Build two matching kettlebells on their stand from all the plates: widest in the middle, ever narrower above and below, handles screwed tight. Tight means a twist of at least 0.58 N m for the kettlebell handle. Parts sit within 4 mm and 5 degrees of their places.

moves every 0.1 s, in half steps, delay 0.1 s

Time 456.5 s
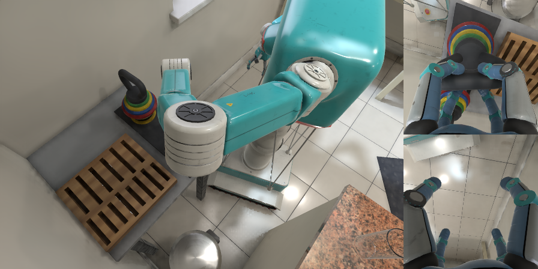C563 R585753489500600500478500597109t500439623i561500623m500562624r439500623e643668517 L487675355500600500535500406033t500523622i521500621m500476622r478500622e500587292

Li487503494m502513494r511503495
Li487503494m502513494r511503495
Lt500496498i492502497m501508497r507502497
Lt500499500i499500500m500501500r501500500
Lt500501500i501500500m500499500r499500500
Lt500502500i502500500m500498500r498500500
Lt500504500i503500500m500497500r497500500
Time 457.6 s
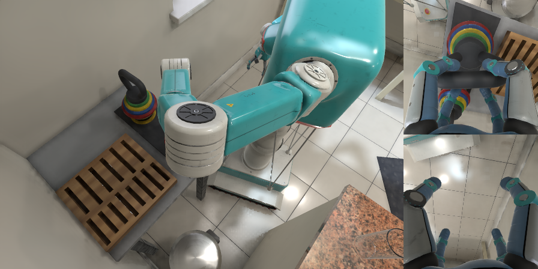C563 R585753489500600500478500597109t500439623i561500623m500562624r439500623e643668517 L486674355500600500535500406052t500533622i532500622m500468623r469500622e500587292

hold
L503492501
L503478501
L500466500m500500501r499500500
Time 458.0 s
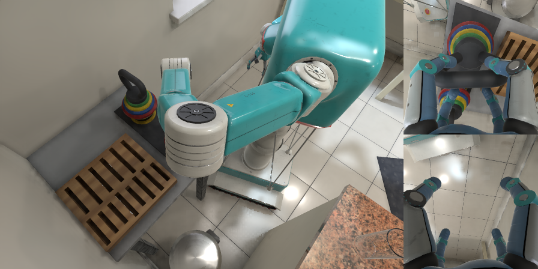C563 R585753489500600500478500597109t500439623i561500623m500562624r439500623e643668517 L487673355500600500535500406058t500535623i536500623m500465623r465500623e500587292

L500456500e515478494
L503458501500484500500
L502474499500444500500
L500490500500410500500
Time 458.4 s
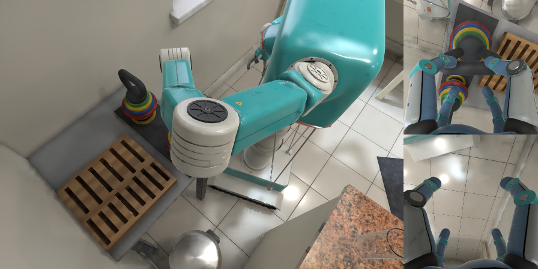C563 R585753489500600500478500597109t500439623i561500623m500562624r439500623e643669517 L487666355500600500545500410058t500535623i536500623m500464623r464500623e503584291

L500496500500396500500e500492504
L500498500500396500500
L500498500500396500500
L501498497500396500500e501494502
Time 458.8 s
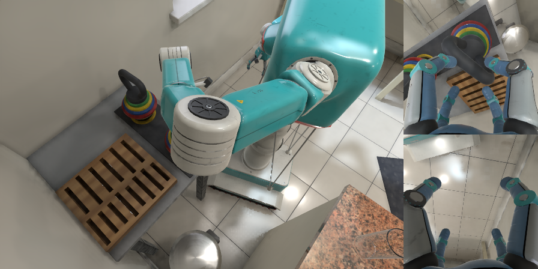C563 R585753489500600500478500597109t500439623i561500623m500562624r439500623e643668517 L487665355500600500594500466058t500535623i536500623m500465624r464500623e503582291

L500496500500396500500
L501496502500394500500
L500496500500396500500e501494502
L501496497500396500500
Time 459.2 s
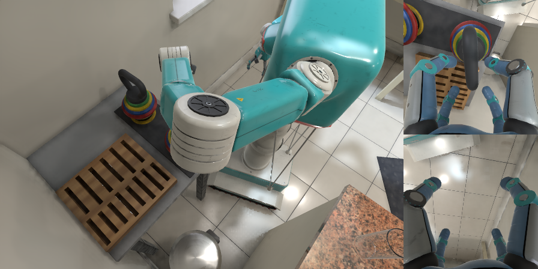C563 R585753489500600500478500597109t500439623i561500623m500562624r439500623e643668517 L487665355500600500591500542058t500535623i536500623m500465624r464500623e503582291

L502496499501394502500
L503498501501396502500e502492504
L500496500500396500500
L500496500500394500500
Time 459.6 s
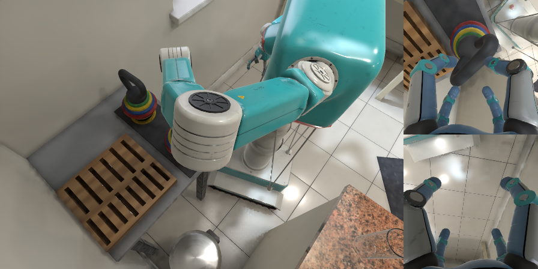C563 R585753489500600500478500597109t500439623i561500623m500562624r439500623e643668517 L487665355500600500534500594058t500535623i536500623m500465624r464500623e503580292

L502496499500396500500e502494504
L502498499500396500500
L502496499500396500500
L500496500500396500500e502492504
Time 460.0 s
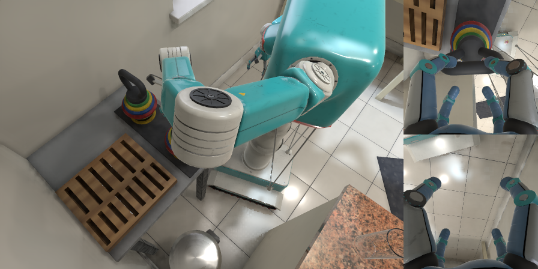C563 R585753489500600500478500597109t500439623i561500623m500562624r439500623e643668517 L487665355500600500458500591058t500535623i536500623m500465624r464500623e503579293

L500498500500394500500
L501498502500394500500
L502496499500396500500e503490505
L501496497500396500500
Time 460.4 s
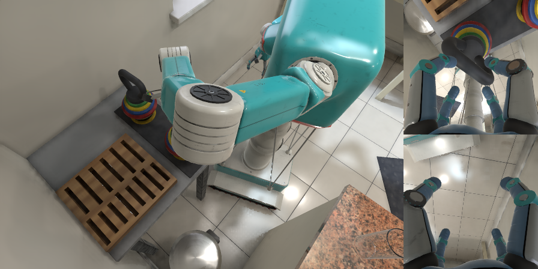C563 R585753489500600500478500597109t500439623i561500623m500562624r439500623e643669517 L487665356500600500406500534058t500535623i536500623m500465624r464500623e503578293

L500496500500396500500
L501498502500410500500
L500504500500450500500
L502512499
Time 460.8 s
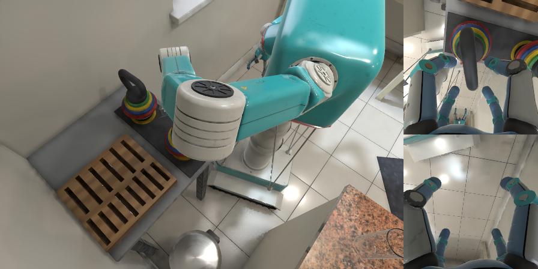C563 R585753489500600500478500597109t500439623i561500623m500562624r439500623e643669517 L487666356500600500406500466058t500535623i536500623m500465624r464500623e504577294

L502524499e486520503
L502532499
L500532500
L500522500
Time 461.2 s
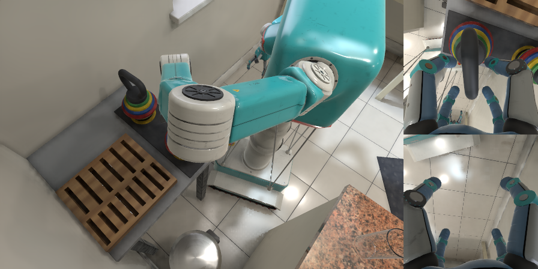C563 R585753489500600500478500597109t500439623i561500623m500562624r439500623e643668517 L487672356500600500406501465057t500535623i536500623m500465624r464500623e501580295

L502508499
hold
hold
hold
